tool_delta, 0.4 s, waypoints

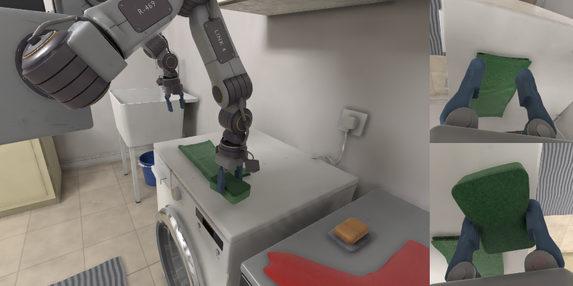R 54 327 490, 0 100 0, -75 0 -67, 51. L -149 234 899, 15 99 8, 86 -17 49, 36. Base. Camera 399, 2 40 92, 100 -5 0

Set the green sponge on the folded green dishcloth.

R496497497500500500499 L500500500500500500500 B500500500
